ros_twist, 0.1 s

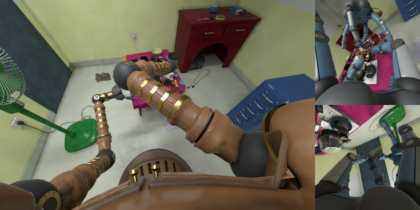R 789 -16 236, 30 72 -62, -25 69 68, 0, tips 0 -9 178, 116 0 177, 0 9 178, -116 0 177. L 741 60 227, 35 -93 -9, -94 -35 0, 35, tips 0 27 163, 144 0 160, 0 -28 163, -146 0 158. Camera 106 -12 872, 55 -11 -83, -19 -98 0

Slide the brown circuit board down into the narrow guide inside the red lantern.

right_twist: {linear: {x: 0.052, y: -0.168, z: -0.003}, angular: {x: -0.65, y: -0.27, z: 0.00}}
right_gripper: {position: 0.000}
right_thumb: {thumb_x: 0.000, thumb_y: 0.000, thumb_z: 0.000}
right_index: {index_x: 0.000, index_y: 0.000, index_z: 0.000}
right_middle: {middle_x: -0.007, middle_y: -0.020, middle_z: -0.006}
right_ring: {ring_x: 0.000, ring_y: 0.000, ring_z: 0.000}
left_twist: {linear: {x: -0.064, y: 0.174, z: 0.016}, angular: {x: 0.00, y: 0.00, z: 0.00}}
left_gripper: {position: 0.035}
left_thumb: {thumb_x: 0.000, thumb_y: 0.000, thumb_z: 0.000}
left_index: {index_x: 0.000, index_y: 0.000, index_z: 0.000}
left_middle: {middle_x: 0.000, middle_y: 0.000, middle_z: 0.000}
left_ring: {ring_x: 0.000, ring_y: 0.000, ring_z: 0.000}
